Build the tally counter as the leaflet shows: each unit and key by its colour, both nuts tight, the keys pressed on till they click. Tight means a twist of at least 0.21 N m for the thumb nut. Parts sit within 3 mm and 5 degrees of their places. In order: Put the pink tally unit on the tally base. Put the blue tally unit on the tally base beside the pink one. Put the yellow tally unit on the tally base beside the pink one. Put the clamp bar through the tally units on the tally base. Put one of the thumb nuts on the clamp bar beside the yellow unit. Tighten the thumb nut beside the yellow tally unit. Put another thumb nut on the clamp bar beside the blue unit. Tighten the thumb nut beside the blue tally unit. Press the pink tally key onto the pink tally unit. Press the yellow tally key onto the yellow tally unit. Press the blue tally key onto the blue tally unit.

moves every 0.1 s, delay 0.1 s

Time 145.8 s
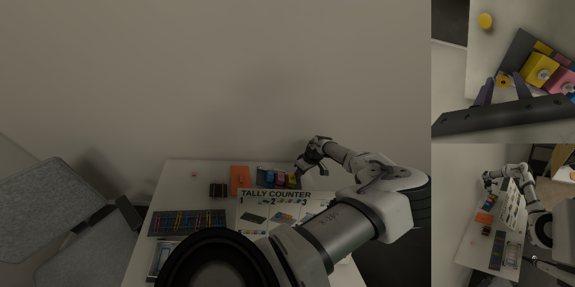C545 R611667358500600499415499447042e584566283

R500500499500437500500
R500500500500437500500
R500500500500438500500
R500500500500438500500
R500500500500437500500
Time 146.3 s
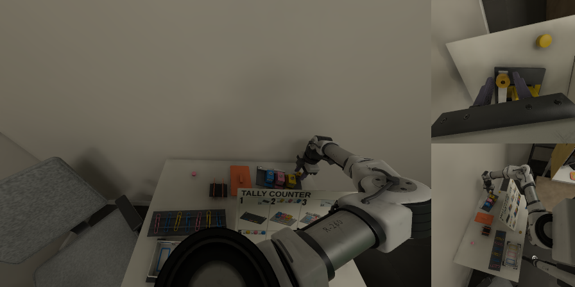C545 R611667358500600499511499401042e586571280

R500500500500437500500
R500501500500438500500
R500500501500438500500
R500500500500437500500
R500500500500450500500
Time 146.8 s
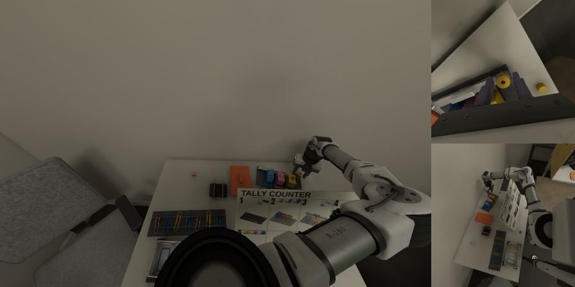C545 R611667358501600499594499467042e587574277

R500500500499475500500
R500500501500493500500
hold
hold
hold
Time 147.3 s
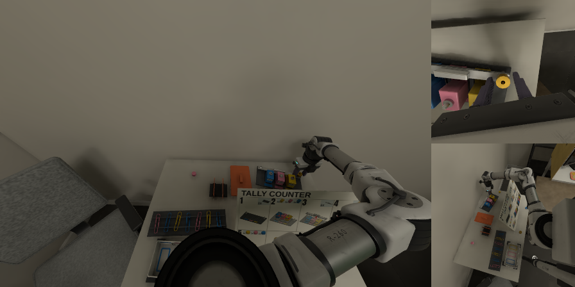C545 R611667358501600500599499512042e587576277

R500500500500500500495
hold
hold
hold
R500500500500501500495
hold
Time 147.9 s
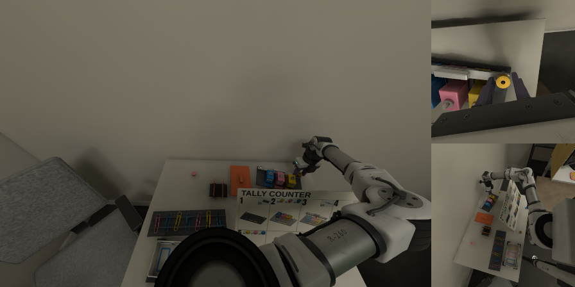C545 R611667358501600500599499512037e587576277

R500500500500500500495
hold
R500500500500500500495
hold
hold
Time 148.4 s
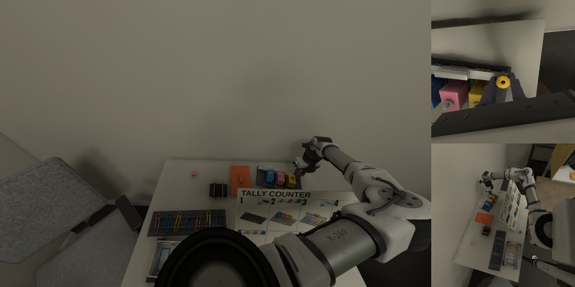C545 R611667358501600500599499511027e587576277

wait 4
R500500500500508500500
R500500500500523500500
R500500500500535500500
R500500500500539500500
R500500500500539500500
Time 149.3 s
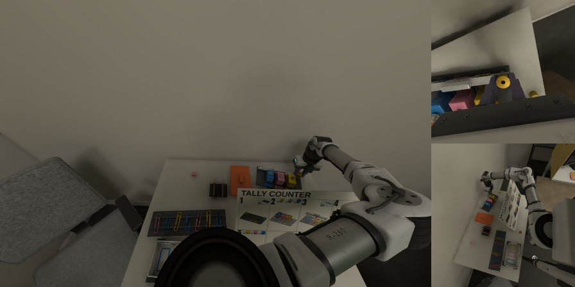C545 R611667358501600500597499476027e587575277

R500500500500538500500
R500500500500539500500
R500500500500536500500
R500500500500523500500
R500500500500509500500
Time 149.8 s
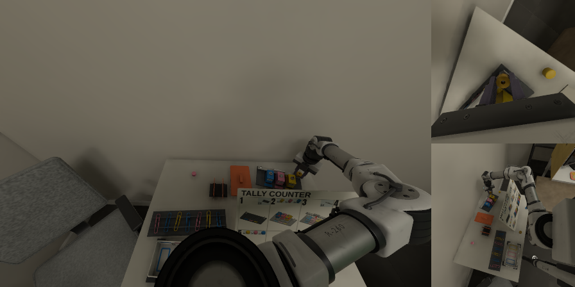C545 R611667358501600499562499422027e586573279

hold
hold
R500500500500500500515
hold
hold
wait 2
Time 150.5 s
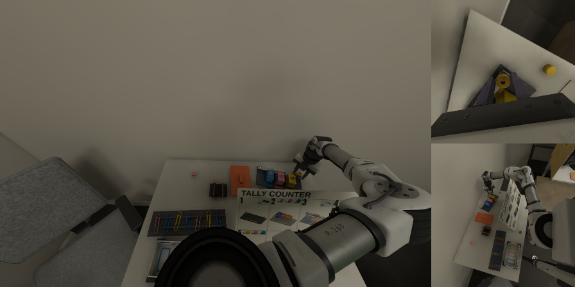C545 R611667358501600499559499419042e586573279

hold
hold
R500497500
R500495500501500500500
R500496500
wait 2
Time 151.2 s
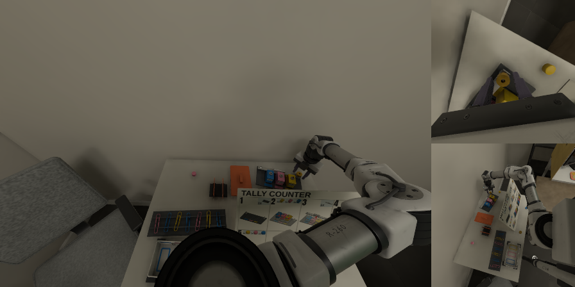C545 R611666358501600500559500419042e587572278

R500500500500500500495
hold
hold
hold
R500500500500500500495
hold
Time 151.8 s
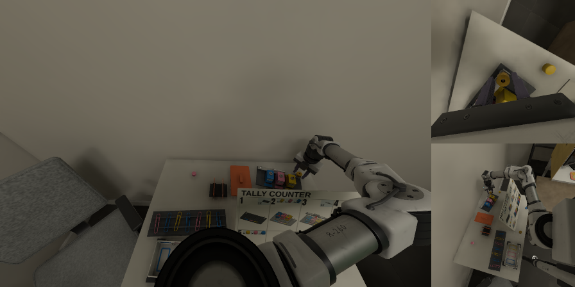C545 R611666358501600500559500419032e586572278

R500500500500500500495
hold
R500500500500500500495
hold
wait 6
R500500500500504500500
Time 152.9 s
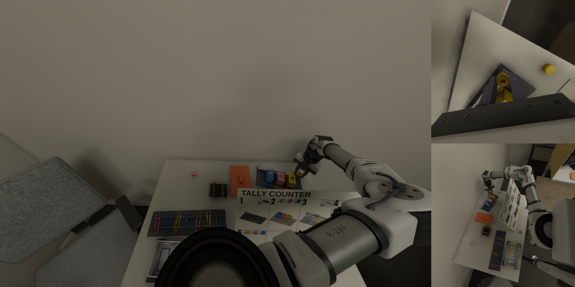C545 R611666358501600500559500419027e586572278

R500500500500510500500
R500500500500514500500
R500500500500516500500
R500500500500516500500
R500500500500516500500
